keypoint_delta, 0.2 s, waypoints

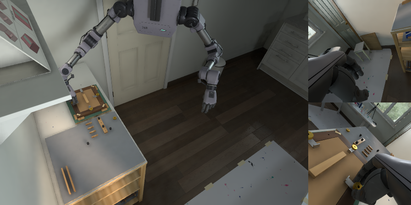R -508 1078 958, -5 100 -5, 67 0 -74, 17, tips 15 28 125, 21 59 125, 5 60 126, -12 43 56, -28 40 51. L 403 940 840, -1 100 0, 14 1 99, 34, tips 15 -23 124, 23 -71 125, 5 -71 125, -11 -40 66, -27 -38 60. Base. Camera 1142, 6 73 68, 100 -8 0

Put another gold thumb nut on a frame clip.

R489501498531501497497499510t500509498i500496499m500493497r500500500l500500500 L500500500500500504499500495t500500500i500500500m500500499r500500500l500500499 B500500500
